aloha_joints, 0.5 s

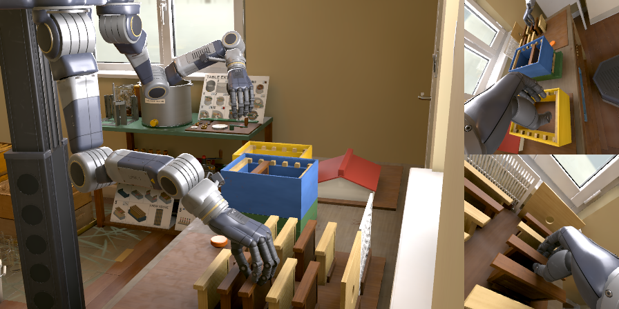R joints 39 15 -1 80 19 -52 -30, 506 -462 94, 15 -9 -98, 95 -25 17, 14, tips 15 31 124, 21 60 126, 4 60 125, -12 60 122, -27 57 109. L joints 75 49 -62 92 84 -102 -69, 405 311 242, 0 -1 -100, -22 98 -1, 29, tips 15 -25 124, 21 -69 126, 4 -69 126, -12 -69 121, -28 -71 109. Torso joints 726. Base. Camera 550 -1387 605, -9 95 -28, 100 9 -2
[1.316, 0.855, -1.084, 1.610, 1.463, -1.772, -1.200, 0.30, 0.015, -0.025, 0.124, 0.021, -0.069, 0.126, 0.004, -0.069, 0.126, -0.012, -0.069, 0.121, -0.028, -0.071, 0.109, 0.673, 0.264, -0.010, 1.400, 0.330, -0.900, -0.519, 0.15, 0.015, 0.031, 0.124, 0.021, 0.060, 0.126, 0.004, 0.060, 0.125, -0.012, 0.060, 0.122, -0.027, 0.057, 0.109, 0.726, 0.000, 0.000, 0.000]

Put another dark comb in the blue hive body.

[1.316, 0.855, -1.084, 1.610, 1.463, -1.772, -1.200, 0.30, 0.015, -0.025, 0.124, 0.021, -0.069, 0.126, 0.004, -0.069, 0.126, -0.012, -0.069, 0.122, -0.028, -0.071, 0.109, 0.710, 0.332, -0.062, 1.577, 0.289, -1.127, -0.413, 0.01, 0.017, 0.049, 0.119, 0.020, 0.051, 0.123, 0.004, 0.057, 0.124, -0.012, 0.056, 0.120, -0.027, 0.057, 0.109, 0.727, 0.000, 0.000, 0.000]
